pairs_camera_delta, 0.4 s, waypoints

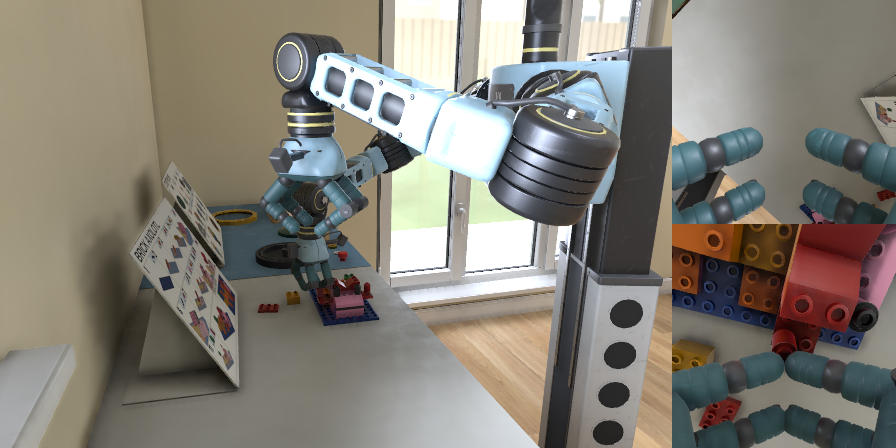R -55 155 1144, 2 96 27, 46 23 -86, 0, tips 19 -8 109, 19 8 109, -19 6 108, -19 -6 108. L -29 17 664, 1 96 26, -91 -10 40, 22, tips 19 19 109, 19 -19 109, -19 -19 109, -19 19 109. Base. Camera 511, -1 -96 -27

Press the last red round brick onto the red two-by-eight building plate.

R: position x=+1 y=+7 z=+3 thumb thumb_x=+0 thumb_y=+6 thumb_z=-3 index index_x=+0 index_y=-11 index_z=-9 middle middle_x=+0 middle_y=-8 middle_z=-6 ring ring_x=+0 ring_y=+8 ring_z=-6 | L: position x=+0 y=+0 z=+0 rotation rx=-0.1 ry=+0.0 rz=+0.0 grip=+1 thumb thumb_x=+0 thumb_y=+0 thumb_z=+0 index index_x=+0 index_y=+0 index_z=+0 middle middle_x=+0 middle_y=+0 middle_z=+0 ring ring_x=+0 ring_y=+0 ring_z=+0 | base forward=+0 left=+0 turn_left=+0.0
